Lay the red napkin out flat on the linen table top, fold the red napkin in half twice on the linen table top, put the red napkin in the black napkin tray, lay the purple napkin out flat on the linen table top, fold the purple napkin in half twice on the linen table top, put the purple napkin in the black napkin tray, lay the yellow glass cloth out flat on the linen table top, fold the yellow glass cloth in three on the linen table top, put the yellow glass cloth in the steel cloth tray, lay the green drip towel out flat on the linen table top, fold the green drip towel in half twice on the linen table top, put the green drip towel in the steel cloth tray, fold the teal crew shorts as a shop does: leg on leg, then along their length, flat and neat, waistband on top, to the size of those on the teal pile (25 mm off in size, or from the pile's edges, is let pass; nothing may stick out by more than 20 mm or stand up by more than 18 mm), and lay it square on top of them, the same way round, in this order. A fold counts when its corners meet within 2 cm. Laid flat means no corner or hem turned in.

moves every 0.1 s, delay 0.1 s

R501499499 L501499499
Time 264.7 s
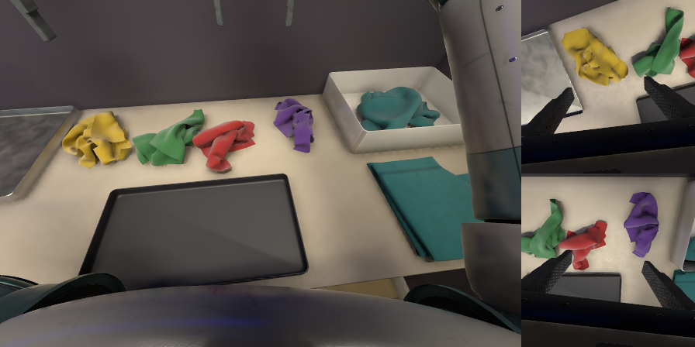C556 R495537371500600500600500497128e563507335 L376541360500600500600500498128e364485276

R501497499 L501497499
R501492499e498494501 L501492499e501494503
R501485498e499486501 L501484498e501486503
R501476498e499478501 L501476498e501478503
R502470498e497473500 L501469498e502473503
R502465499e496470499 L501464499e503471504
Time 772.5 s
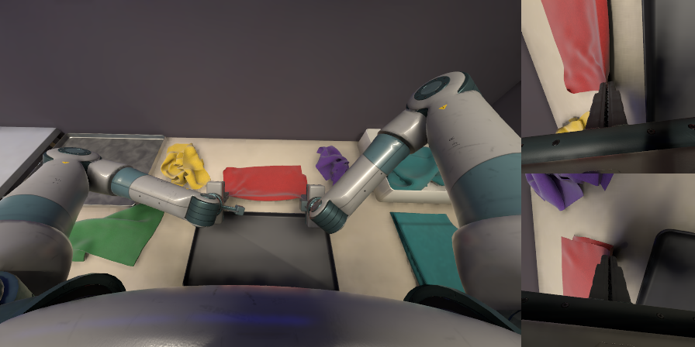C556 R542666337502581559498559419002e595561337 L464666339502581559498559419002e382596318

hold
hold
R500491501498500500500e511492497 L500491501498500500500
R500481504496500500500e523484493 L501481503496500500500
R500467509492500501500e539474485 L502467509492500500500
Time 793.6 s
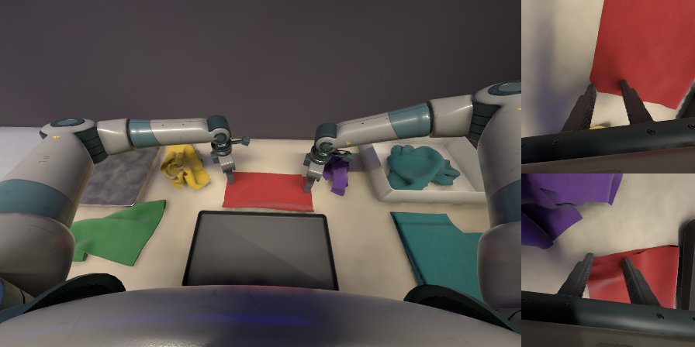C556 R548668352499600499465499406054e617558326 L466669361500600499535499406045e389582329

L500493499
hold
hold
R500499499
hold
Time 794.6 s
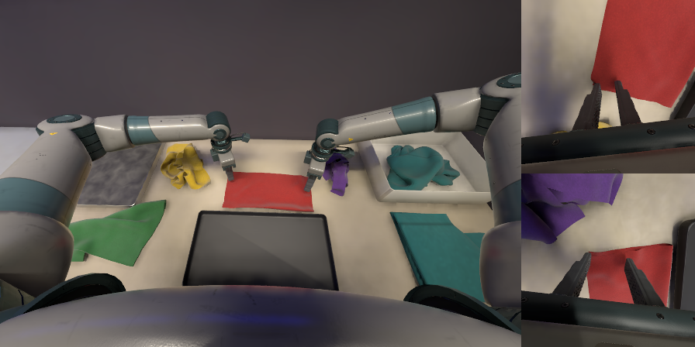C556 R548664352499600499469499405062e617554327 L466666361500600499538499408024e389581329

R487475492500481499500 L506498504501483501500
R487476492500480499505 L505498503501484501493
R487478492501480500500 L505498502500487500500
R488481492500481500503 L504499501500491500500
R489484492500482500500
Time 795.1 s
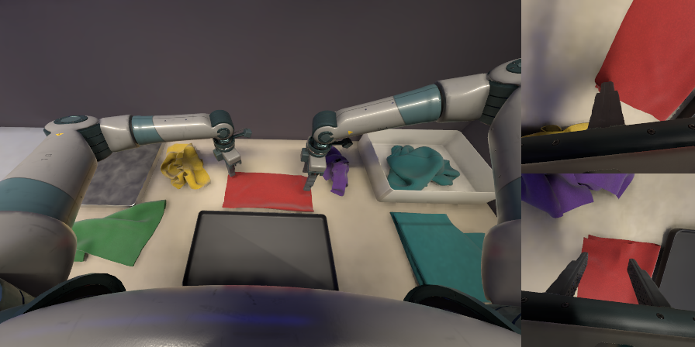C556 R543655350500600500495500400073e615548328 L468666363500600500557500418000e392582330

R489485493500483500504 L502500499
R489486493500483500500 L501500499
R489486492500483500504 L501500498
R490487492500483500500 L501501498
R490487491500483500504e491489504 L502502498
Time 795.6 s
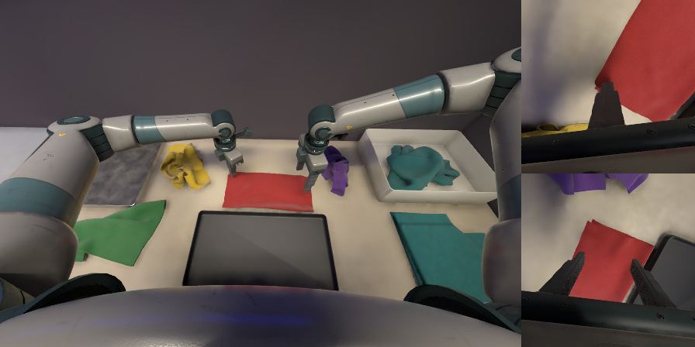C556 R538649347500600500520500402084e612544329 L469666363500600499560500420000e393582330

R490487491500482500500 L502502498
R489488491500481500505 L501503498
R489489490500480500500 L501503497
R488490490500479500505 L501504496
R488491489500478500500 L501505496
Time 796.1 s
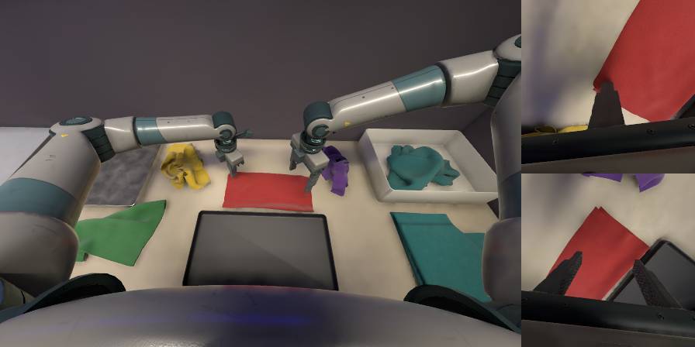C556 R533644343500600500547500412098e609540331 L470667363500600499560500420000e393583330

R489493489500480500500 L501505495
R491495490500483500500 L501504496
R494497493500488500500 L500503496
hold
R499499498500497500505
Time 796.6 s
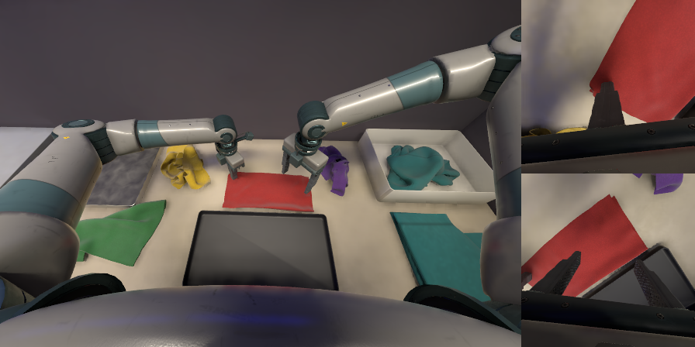C556 R530642340500600501567500426098e606539332 L470669362500600499560500420000e393585330

L500499499
R500499499500500500497
hold
hold
hold
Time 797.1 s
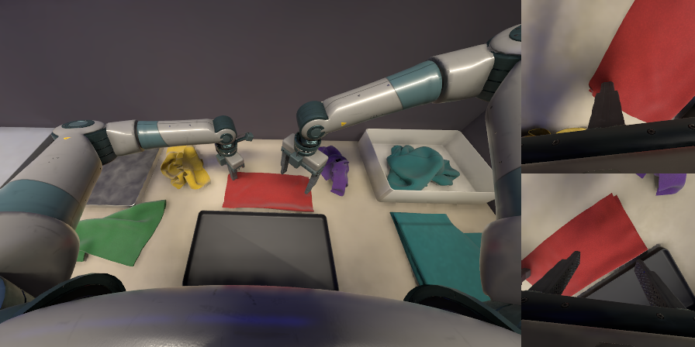C556 R529642340500600500569500427100e606539332 L470670361500600499560500420000e393585330

hold
L499499501
L498499502
L496499505
L494499507
L493499508
L492500508
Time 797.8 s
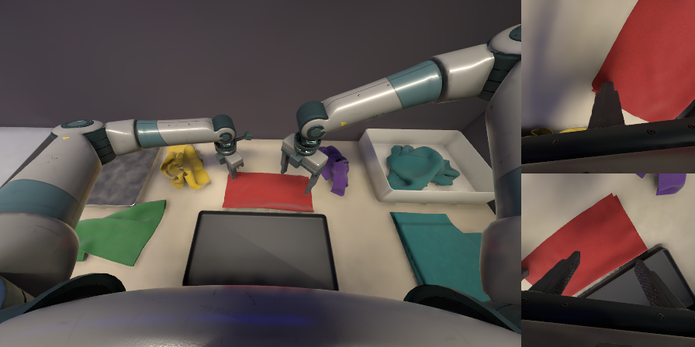C556 R529642340500600500569500427100e606538332 L469670363500600499560500420000e393585330

L493500508
L494500507
L495500507
L495500506
L496502505
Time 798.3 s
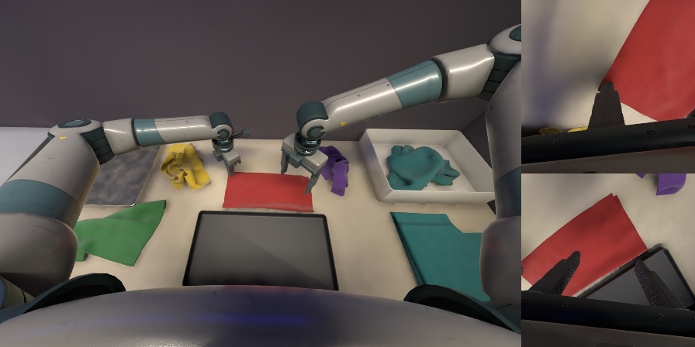C556 R529642340500600500569500427100e606538332 L466670366500600499560500420000e392584329

L497503503
L499504501
L500503500
hold
hold
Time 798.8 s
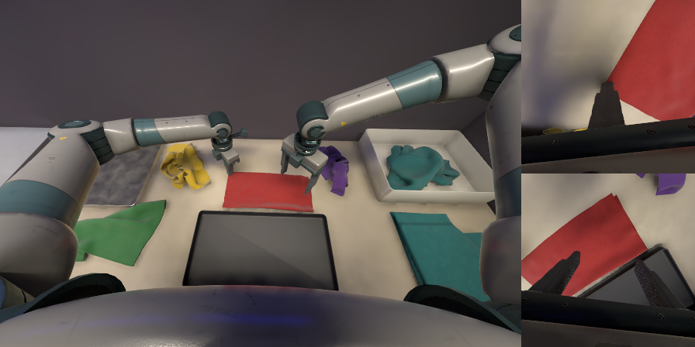C556 R529642340500600500569500427100e606539332 L465671368500600499560500420000e392584330

L500500499
L500496499
L500491499e499493503
Re497498501 L500485499501502500515
L500481499501508500500
